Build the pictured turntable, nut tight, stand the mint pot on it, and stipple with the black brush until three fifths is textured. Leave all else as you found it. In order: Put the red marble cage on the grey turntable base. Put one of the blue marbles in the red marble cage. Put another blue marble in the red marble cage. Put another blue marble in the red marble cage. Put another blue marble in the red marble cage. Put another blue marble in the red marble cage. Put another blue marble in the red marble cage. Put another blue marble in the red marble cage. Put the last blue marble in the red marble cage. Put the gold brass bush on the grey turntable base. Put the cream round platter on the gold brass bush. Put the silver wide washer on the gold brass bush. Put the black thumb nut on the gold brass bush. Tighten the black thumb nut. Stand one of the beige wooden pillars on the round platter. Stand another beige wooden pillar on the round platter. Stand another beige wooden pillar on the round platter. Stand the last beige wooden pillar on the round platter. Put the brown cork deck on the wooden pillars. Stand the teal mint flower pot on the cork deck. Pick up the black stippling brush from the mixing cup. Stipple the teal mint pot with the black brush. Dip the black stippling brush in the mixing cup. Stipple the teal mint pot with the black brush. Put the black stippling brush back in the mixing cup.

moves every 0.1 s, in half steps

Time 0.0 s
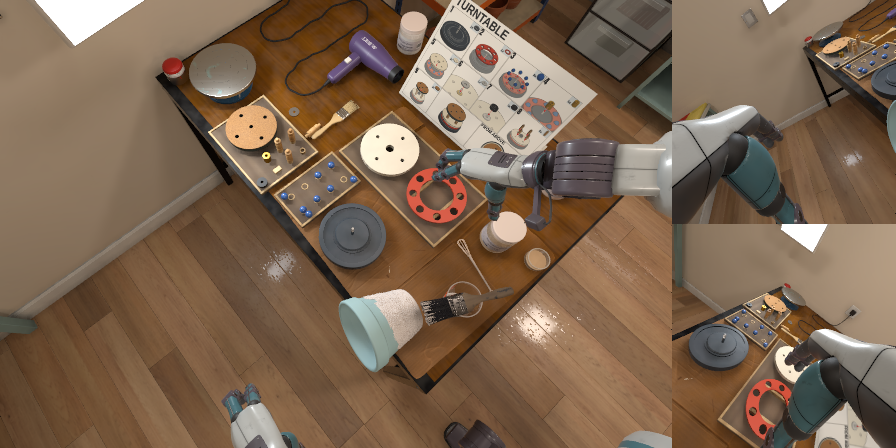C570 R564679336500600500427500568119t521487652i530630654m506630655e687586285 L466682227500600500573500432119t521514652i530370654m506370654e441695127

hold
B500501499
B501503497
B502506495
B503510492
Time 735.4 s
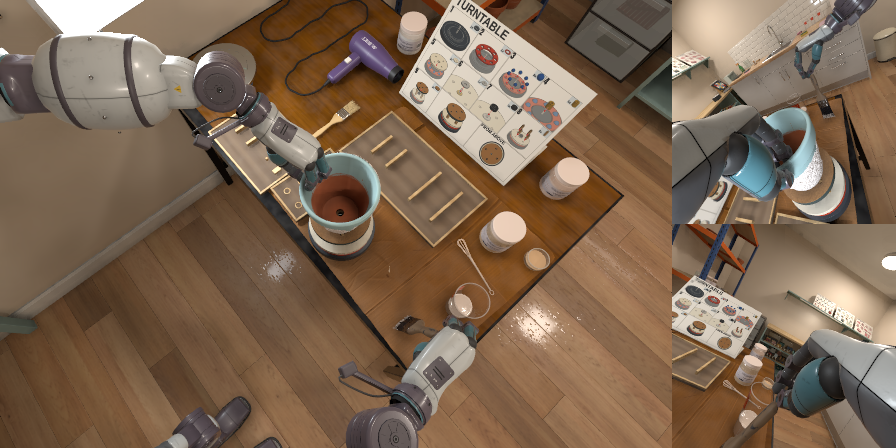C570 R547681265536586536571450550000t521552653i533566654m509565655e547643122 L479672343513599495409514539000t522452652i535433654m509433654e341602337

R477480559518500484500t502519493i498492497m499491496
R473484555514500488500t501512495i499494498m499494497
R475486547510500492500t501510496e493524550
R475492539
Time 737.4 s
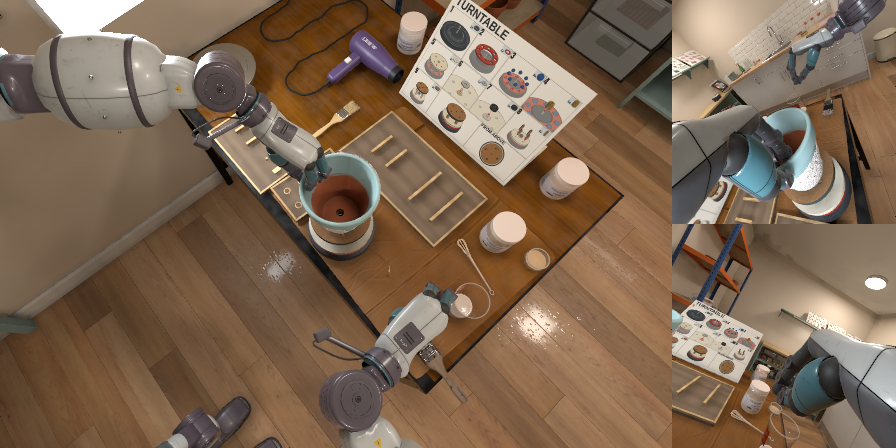C570 R539676281544578545565438544000t521556652i534564654m508563654e544652138 L479672343513599495409514539000t522452652i535433654m509433654e341602337

hold
hold
hold
hold
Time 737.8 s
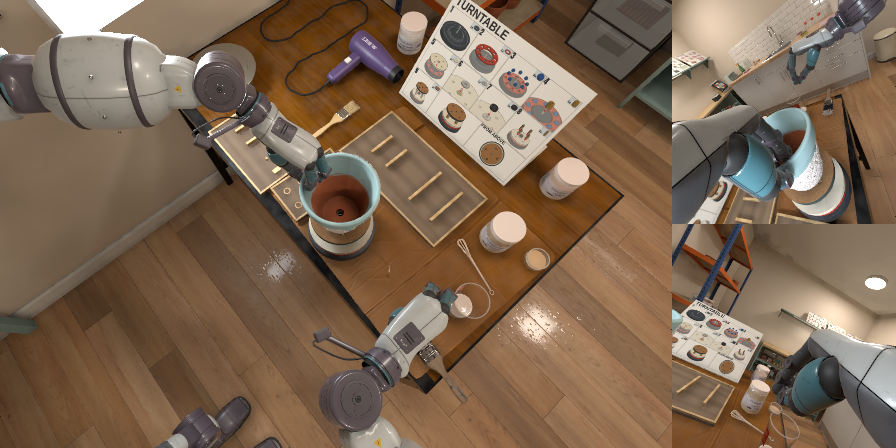C570 R539676281544578545565438544000t521556652i534564654m508563654e544652138 L479672343513599495409514539000t522452652i535433654m509433654e341602337

hold
hold
hold
hold
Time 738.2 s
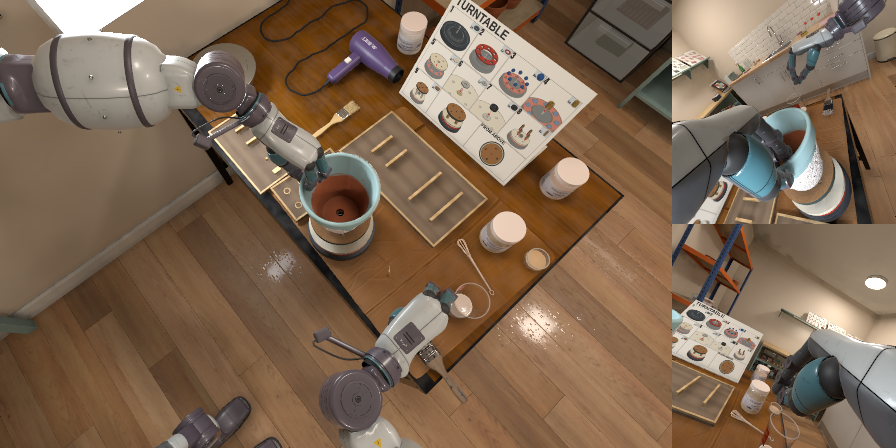C570 R539676281544578545565438544000t521556652i534564654m508563654e544652138 L479672343513599495409514539000t522452652i535433654m509433654e341602337

hold
hold
hold
hold
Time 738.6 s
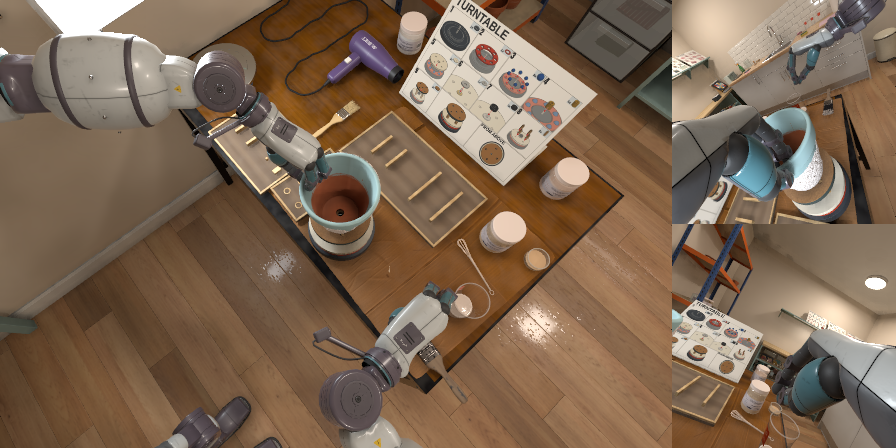C570 R539676281544578545565438544000t521556652i534564654m508563654e544652138 L479672343513599495409514539000t522452652i535433654m509433654e341602337

hold
hold
hold
hold
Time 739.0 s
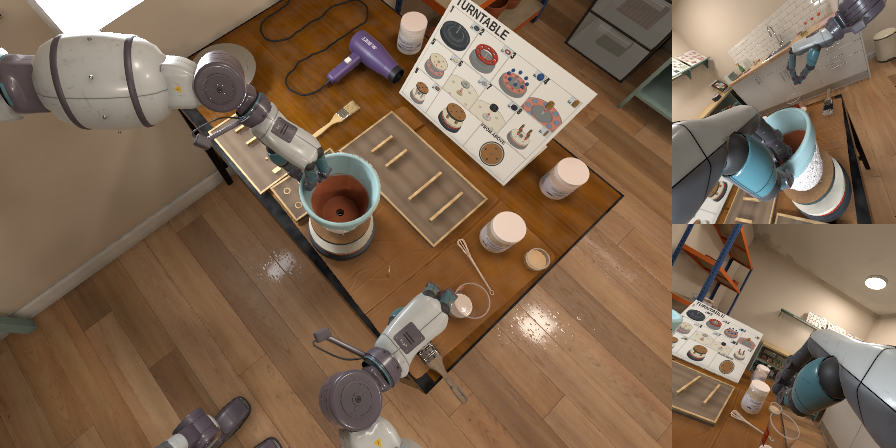C570 R539676281544578545565438544000t521556652i534564654m508563654e544652138 L479672343513599495409514539000t522452652i535433654m509433654e341602337

hold
hold
hold
hold
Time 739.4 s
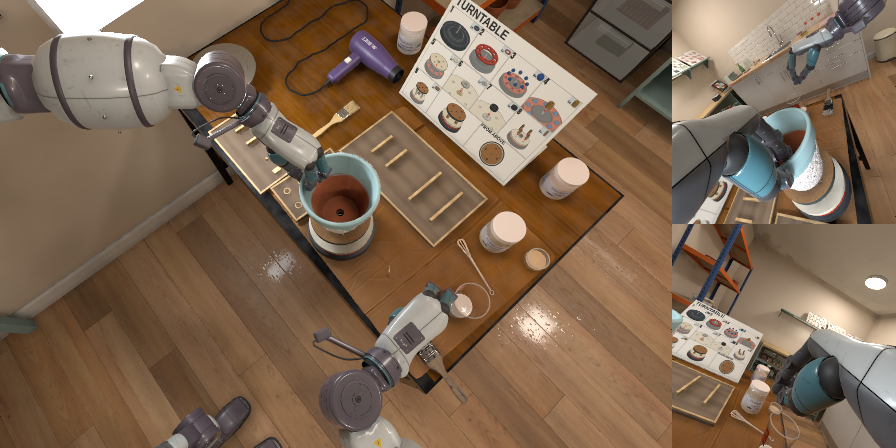C570 R539676281544578545565438544000t521556652i534564654m508563654e544652138 L479672343513599495409514539000t522452652i535433654m509433654e341602337

hold
hold
hold
hold
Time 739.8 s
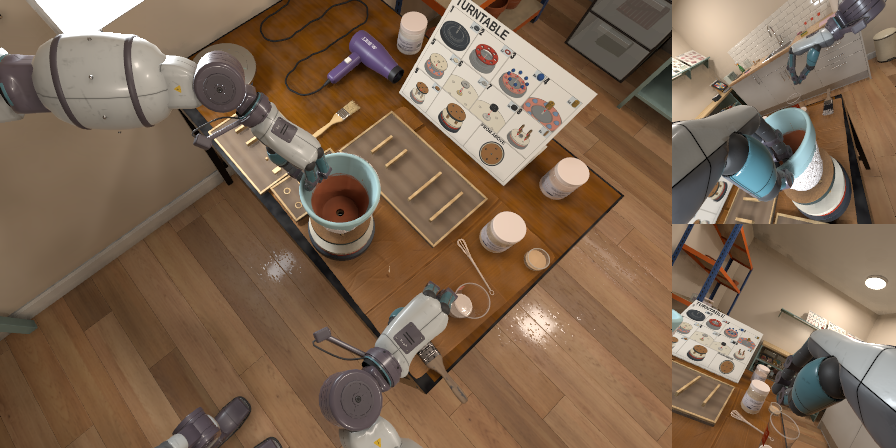C570 R539676281544578545565438544000t521556652i534564654m508563654e544652138 L479672343513599495409514539000t522452652i535433654m509433654e341602337

hold
hold
hold
hold
